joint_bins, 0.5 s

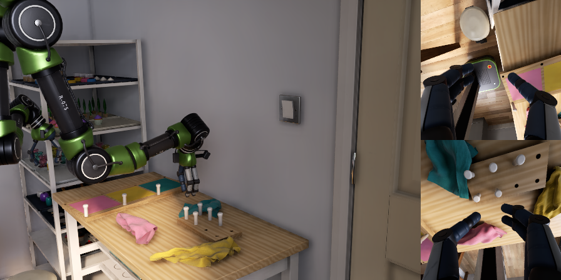R joints 3 10 95 41 -98 104, 537 -175 919, 0 1 -100, -16 -99 -1, 36, tips 0 -27 145, 12 26 147, -12 26 146. L joints 65 -22 134 -139 104 -72, 241 401 961, 0 0 -100, 94 -35 0, 60, tips 0 39 145, 12 -38 146, -12 -37 146. Torso joints 710. Base. Camera -204 -1303 1383, 59 78 -21, 80 -60 -3

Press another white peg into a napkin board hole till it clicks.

150 159 78 128 139 110 72 128 128 128 128 128 128 128 128 128 128 128 128 128 128 128 121 128 128 128 128 128 128 128 128 128 128 128 128 128
